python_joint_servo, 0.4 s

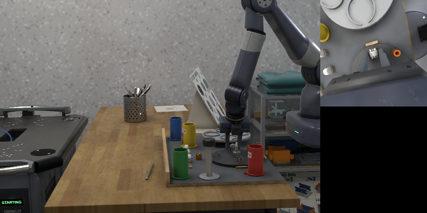R joints -11 50 112 -41 30 142, 388 -9 46, -2 -34 -94, -100 4 0, 32. Torso joints 520. Base. Camera 752 1704 534, -5 -98 -19, -100 6 -3
arm.servo_j([-0.199, 0.865, 1.947, -0.717, 0.531, 2.473])
arm.gripper.move(0.032)
torso.move(0.520)
base.move(0.000, 0.000, 0.000)

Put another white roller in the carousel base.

arm.servo_j([-0.199, 0.845, 1.955, -0.698, 0.539, 2.453])
arm.gripper.move(0.038)
